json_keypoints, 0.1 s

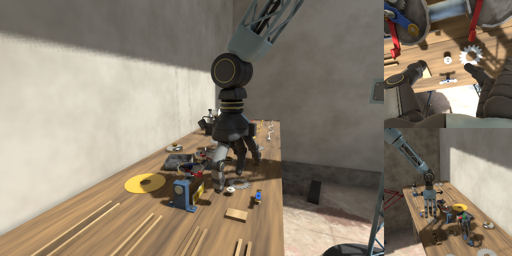R 678 -98 62, -1 0 -100, -80 -60 0, 90, tips 0 -63 176, 30 125 157, 0 50 178, -30 125 157. Camera 897 352 303, -23 -95 -21, -97 24 -3
{"arm": {"points": [678.8, -97.7, 182.2, 722.0, -64.7, 62.0, 634.2, -130.8, 62.5], "thumb": [0.0, -63.5, 176.0], "index": [30.3, 124.8, 156.9], "middle": [0.0, 49.8, 177.6], "ring": [-30.3, 124.5, 156.7]}}

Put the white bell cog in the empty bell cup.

{"arm": {"points": [678.8, -97.6, 176.1, 714.3, -70.5, 55.9, 642.1, -124.7, 56.2], "thumb": [0.0, -53.5, 176.0], "index": [30.3, 124.7, 157.0], "middle": [0.0, 37.8, 165.5], "ring": [-30.3, 124.6, 156.6]}}
